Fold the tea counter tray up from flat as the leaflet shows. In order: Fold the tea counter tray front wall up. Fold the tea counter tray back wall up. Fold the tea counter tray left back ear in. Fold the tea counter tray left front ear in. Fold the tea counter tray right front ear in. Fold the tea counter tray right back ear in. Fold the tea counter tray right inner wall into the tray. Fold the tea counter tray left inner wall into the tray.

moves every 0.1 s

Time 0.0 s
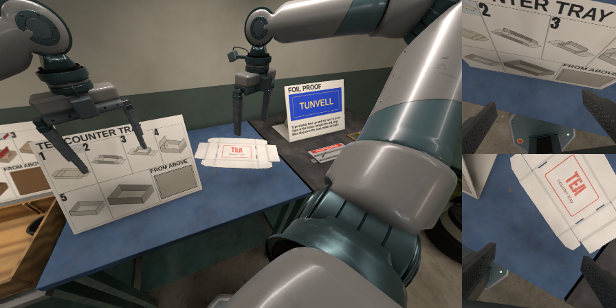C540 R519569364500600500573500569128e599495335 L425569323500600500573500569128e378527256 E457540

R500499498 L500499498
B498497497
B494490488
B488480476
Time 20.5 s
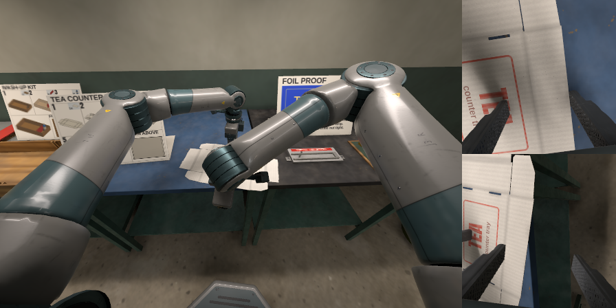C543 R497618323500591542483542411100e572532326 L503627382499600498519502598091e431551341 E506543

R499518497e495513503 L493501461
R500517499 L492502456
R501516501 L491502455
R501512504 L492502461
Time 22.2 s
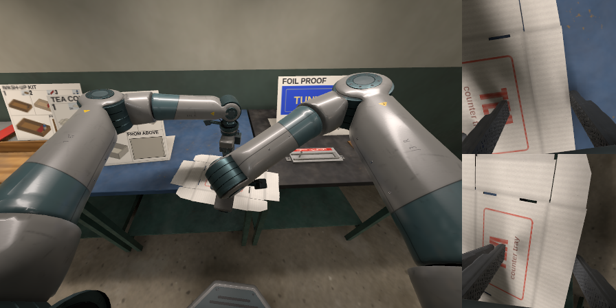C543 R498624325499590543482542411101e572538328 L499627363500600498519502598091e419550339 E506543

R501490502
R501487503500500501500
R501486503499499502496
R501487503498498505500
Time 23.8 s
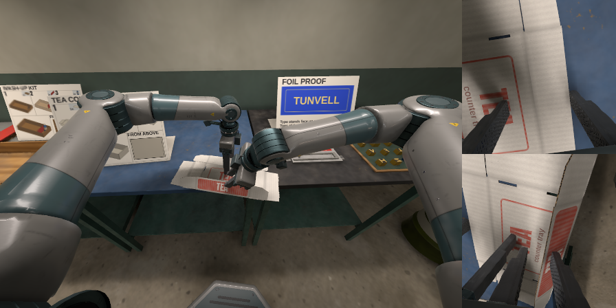C543 R498618335463588531481525405035e607546319 L499628363500600498519502598091e418551339 E506543

R504515516
R503515511
R502514508
R502513507
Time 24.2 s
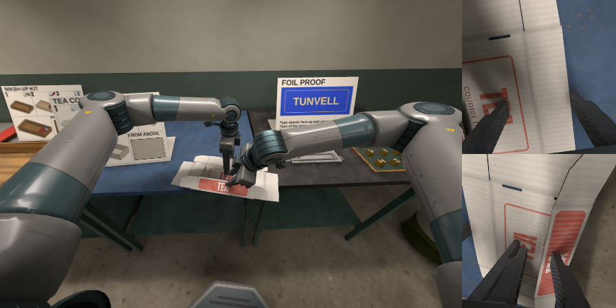C543 R499621338462587530482525405035e608549319 L499629363500600498519502598091e419551340 E506543

hold
hold
R502509503
R500503496497501499500
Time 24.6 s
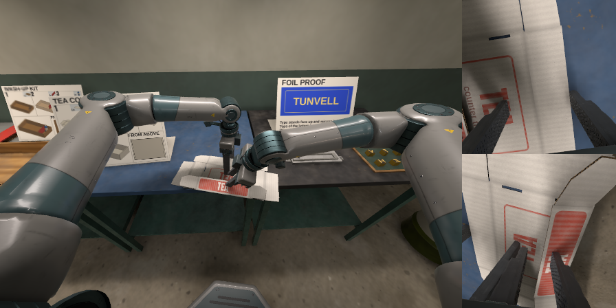C543 R499622338462587530481524405035e608550319 L499628363500600498519502598091e419551340 E506543

R498497487492500500500
R496496479486500502500 L500504498499501500500
R495497473484500503500 L500503498
R495501474485500503500e502503499 L500502498
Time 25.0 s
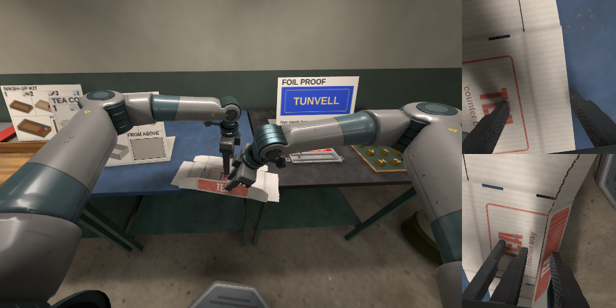C543 R498621331460590516481509402034e609549318 L499628363500600498519502598091e419550339 E506543

R495504478488500502492e501504500 L500501498498500501500
R496504484
R497501489
R498500493 L500501498499501500500
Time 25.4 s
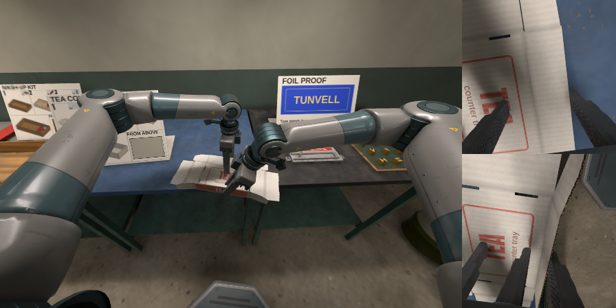C543 R497620326459591509481501402026e608549318 L499627363499600497518503598091e419549339 E506543

hold
hold
R500500499500500500474
R500499499
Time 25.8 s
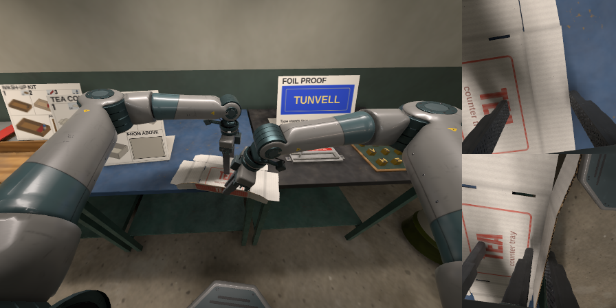C543 R497621326459591509481500402004e608549318 L499627363499600498519502598091e419550339 E506543

hold
R500498500
hold
L500498499497500501500
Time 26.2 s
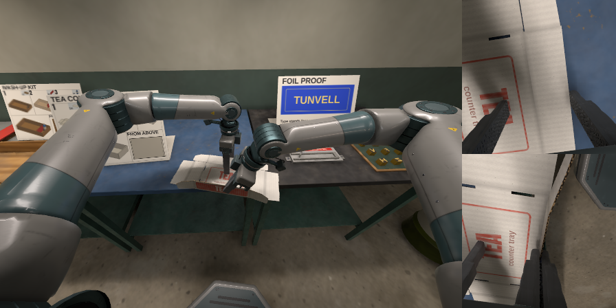C543 R496620325459591508481500402001e608549318 L499627363499600498519502598091e419550339 E506543

L500496500496500501500
L500495501496500501500
hold
hold
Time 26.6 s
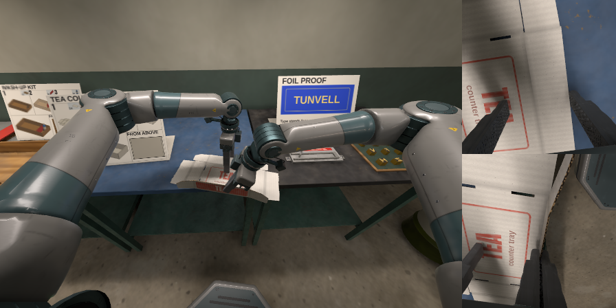C543 R496620326459591508481500402001e608549318 L499626363498600494519507598091e420549339 E506543

hold
L500499499
hold
hold
L501500499
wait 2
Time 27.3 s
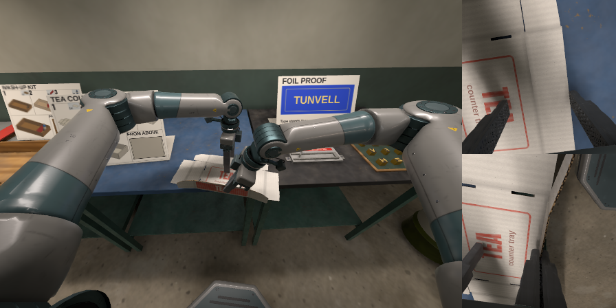C543 R497620326459591509481501402001e608549318 L499626363498600494519507598090e420549339 E506543

hold
R500499499500497500500 L496499500500497500500
R500499499500493500500 L491498500500494500500
R500499499500491500500 L488498500500491500500
R499499498500490500500 L487498499500490500500
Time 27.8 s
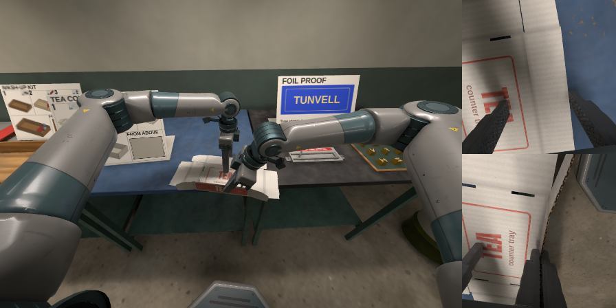C543 R497620326458591506487501401001e608549318 L497626363499600494513507599090e418549339 E506543

R499499498500490500500 L487499498500490500500
R500499498500490500500 L487499498500490500500
R500500499500490500500 L487499498500491500500
R500500500500491500500 L486499499499491500500
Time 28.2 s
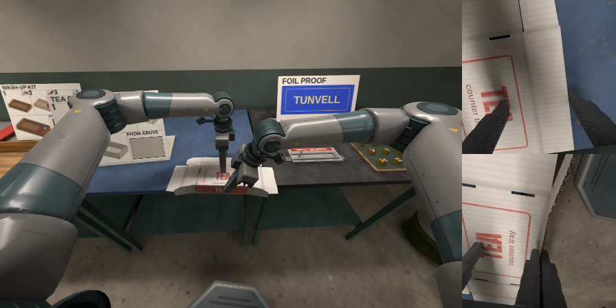C543 R496620325458591501499500400001e609549318 L492626363499600493501507600090e414549337 E506543

R500502500500494500500 L483498503495494500500
R500504500 L480497507492496499486
R500505500 L482497508492499499500
R500504500 L486498503495500500494
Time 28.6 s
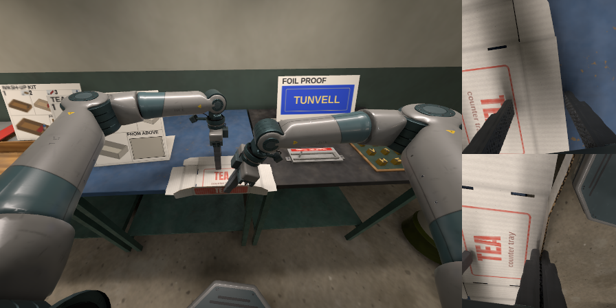C543 R496621326458591499504500400001e609550318 L486625365501599486495514599076e410550336 E506543

L493499494
L496500488
L499500488501500500500e497496499
R500500499 L500500492502500500500e497498499
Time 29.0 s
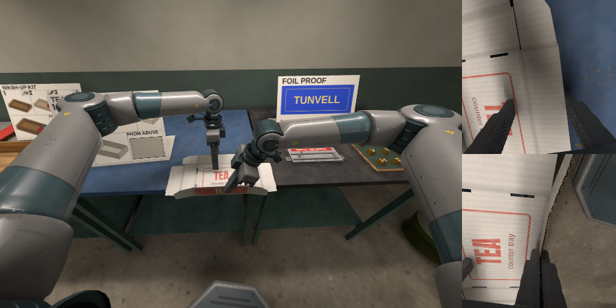C543 R497622325458591498504500400001e609551318 L484625363500599485496515599073e408550336 E506543

R500498500 L501502495505500500500e497498499
R500496501 L501503496508500501500e497500499
R500494501 L501504496510500501500e495496498
R500494501 L501503496510500500500e495497498
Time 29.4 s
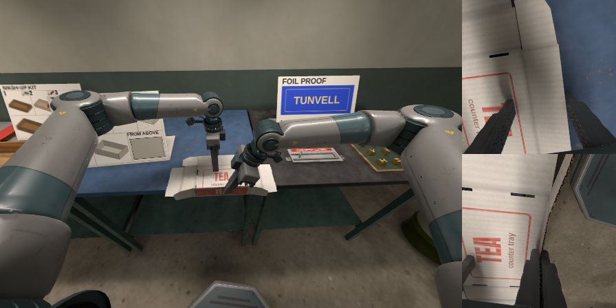C543 R497622325458591497505499400001e609551318 L484626363500600494495506600073e406549335 E506543

R500493503 L502499498507501498500
R500494506 L503494500504501496494
R501495514 L505489506502501491500
R502497522e502498499 L507486512501500486486
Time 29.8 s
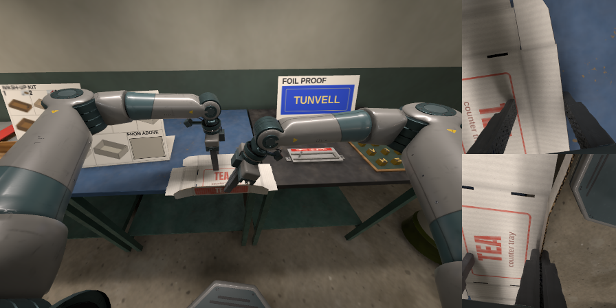C543 R497620326459591497505499400001e608550318 L485624364504600501496499600068e403548334 E506543

R504497533 L510486519500500482500
R506497540 L511487525500500481489
R508497543 L512489529500500481500
R508498543 L512492531501500482489
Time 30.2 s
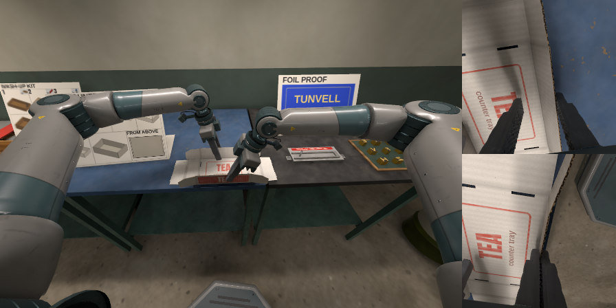C543 R499618338458591497505499400001e609549318 L488619372525597501495500600048e397551331 E506543

R508499539 L510494527501500483500
R506500532 L507495521501500486493e494512497
R504500522 L505497511501500491500e495508497
R502500514 L504498502
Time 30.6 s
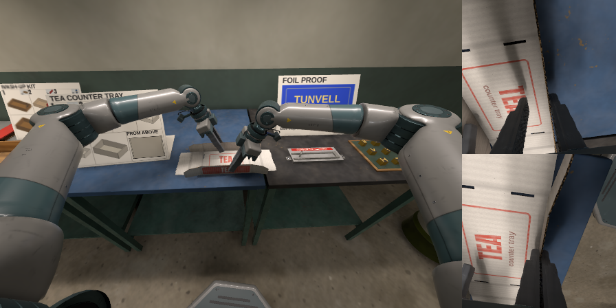C543 R501620349458591497505499400001e608551318 L491618380541591502495500600032e394556330 E506543

L503502493
R501499504 L502504488
L502507487
L501509488
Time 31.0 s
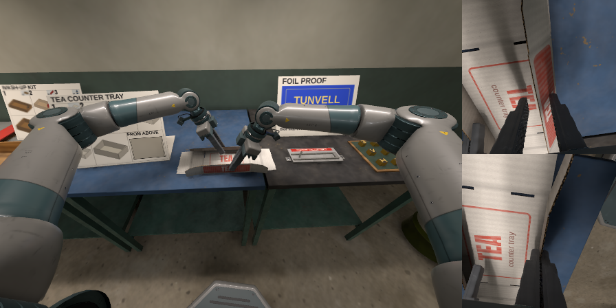C543 R501621351458591497505499400001e607552319 L491620378542591503495499600032e392558329 E506543

L501509489
L501509491
hold
L501506494
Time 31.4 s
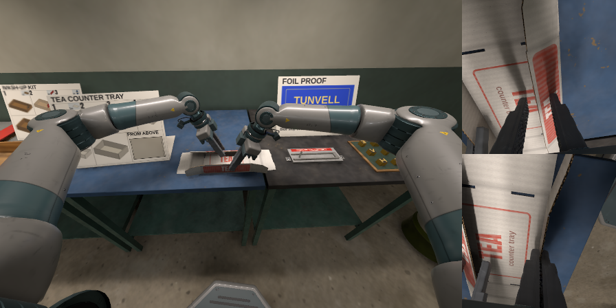C543 R501621352458591498505499400001e607552319 L491622377542591504495498600033e391559329 E506543

hold
hold
hold
hold
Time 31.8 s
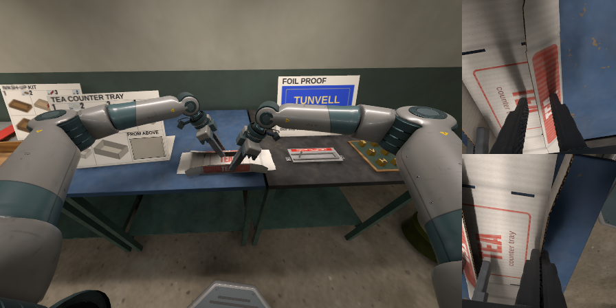C543 R501621352458591498505499400001e607552319 L491622377542591504495498600033e391559329 E506543

hold
hold
hold
hold
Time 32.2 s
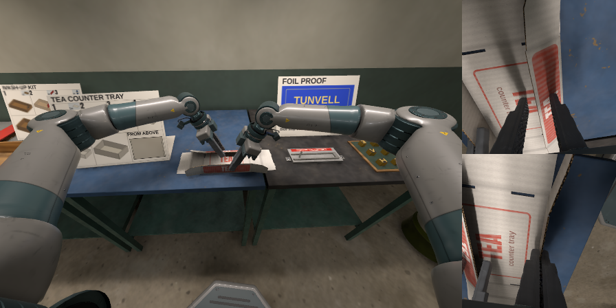C543 R501621352458591497505499400001e607552319 L491622377542591504495498600032e391559329 E506543

hold
hold
hold
hold
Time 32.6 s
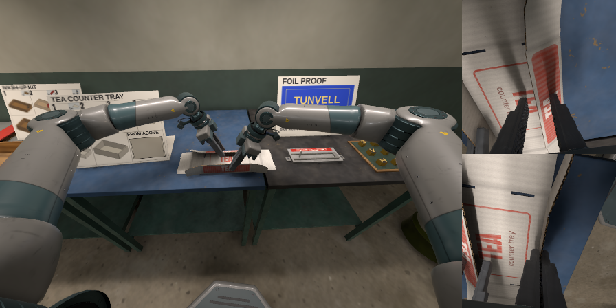C543 R501621352458591497505499400001e607552319 L491622376542591504495498600032e391559329 E506543

hold
hold
hold
hold
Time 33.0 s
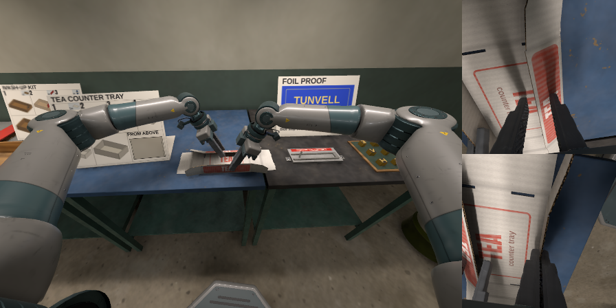C543 R501621352458591497505499400001e607552319 L491622376542591504495498600032e391559329 E506543

L501496502
L499489510498501500504
L489482525498500501500
L476478535499500502491
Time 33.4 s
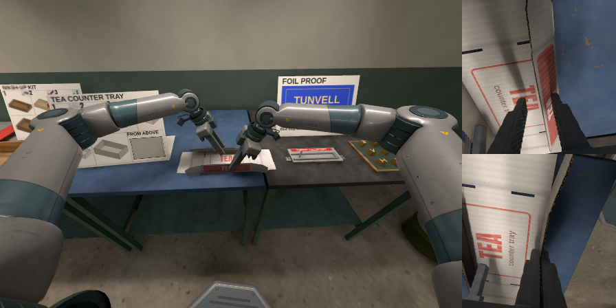C543 R501620352458591498504500400001e607552319 L491619380542591502496500600036e393558329 E506543

L460472533500500507500
L449469524500500513486
L442477520500500517500
L440492521499500519492
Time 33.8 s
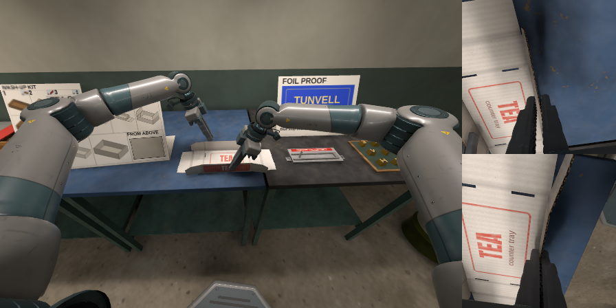C543 R501620352458591499504500400001e607552318 L475610390531595501496500600009e393550329 E506543

L447515518499500519500
L459531511499500517500e511499505
L476533499500500512500e504505502
L490524488
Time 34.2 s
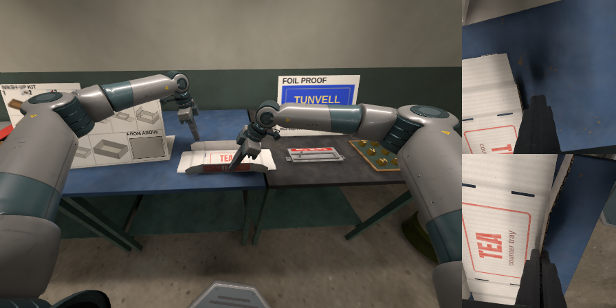C543 R501620352458591499504500400001e607551318 L459618395512599500496501600000e395549330 E506543

L495512476501500501500
L496506469501500497500
L499502464501500492500
L507500464500500488500
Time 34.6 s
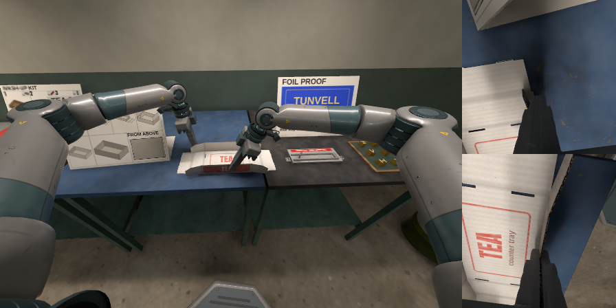C543 R501621352458591499504500400001e607552319 L458622386514599501496499600000e387552326 E506543

L519500468500500485500
L530499474500500484500
L536501483500500484500
L536501492500500485500
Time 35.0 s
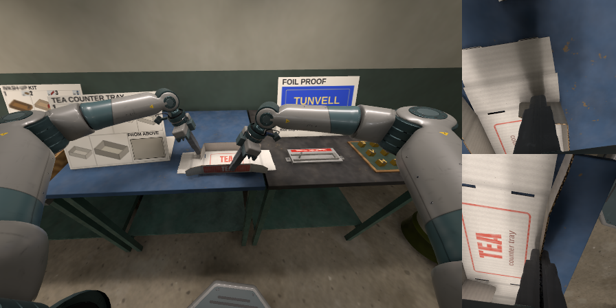C543 R501621352458591498504500400001e607552319 L466622377532595502496499600000e379556321 E506543

L534504503500500488500
L530504512
L524504515500500496500
L516499512
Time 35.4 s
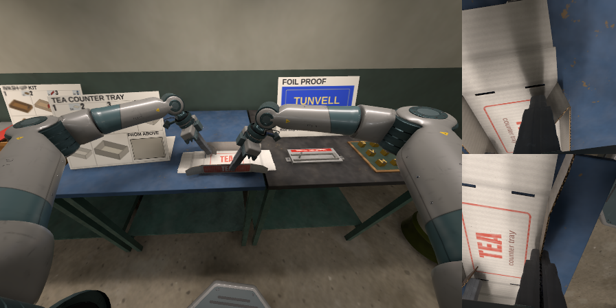C543 R501621352458591499504500400001e607552319 L476624380541591502496500600000e383561324 E506543

L503486496e502493502
L492471480e486483492
L484464466
L481467459
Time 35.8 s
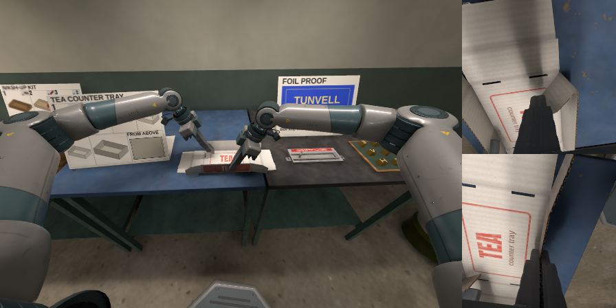C543 R501620352458591499504500400001e607551318 L475616375542591502496500600000e380555321 E506543

L479474456
L478480453
L477486451
L477493449
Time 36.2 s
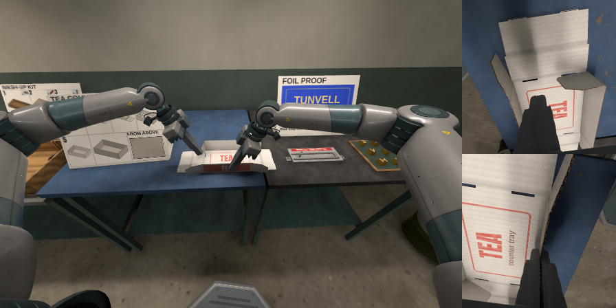C543 R501620352458591499504500400001e607551319 L468608360542591503495499600000e368552312 E506543

L479502448
L483512450e475504472
L491528466e486510483
L497538486e495514494
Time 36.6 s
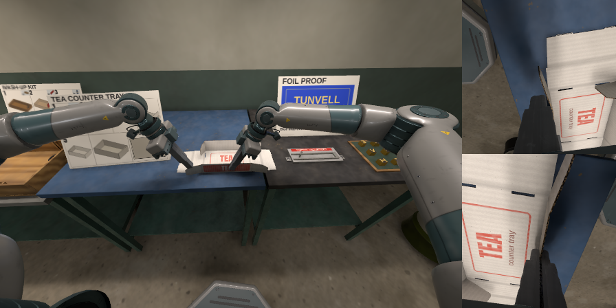C543 R501620352458591499504500400001e608552319 L462612344542591503495499600000e359554302 E506543

L497534508
L494521524
L496508532
L503502534
